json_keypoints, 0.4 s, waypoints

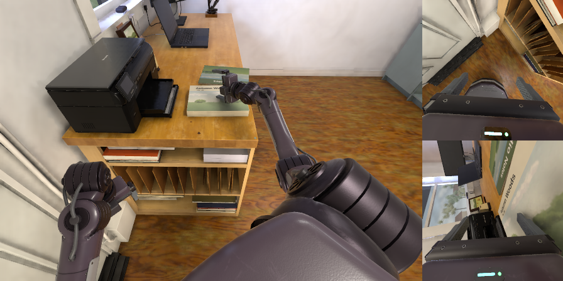R 658 -624 880, 96 -13 -26, -26 3 -96, 110. L 479 -26 788, 17 1 -98, 1 -100 -1, 110. Head -44 46. Camera 112 -59 1333, 50 -48 -72, -69 -72 0
{"right": {"points": [543.9, -608.4, 911.6, 675.5, -626.3, 942.5, 641.5, -622.5, 817.4]}, "left": {"points": [457.9, -26.4, 906.2, 479.2, -90.7, 787.7, 478.5, 39.3, 788.4]}, "head": [-0.767, 0.805]}

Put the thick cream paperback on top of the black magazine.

{"right": {"points": [508.8, -572.7, 893.6, 640.5, -590.7, 924.5, 606.3, -586.9, 799.2]}, "left": {"points": [457.9, -26.6, 906.2, 479.2, -90.8, 787.7, 478.5, 39.1, 788.4]}}
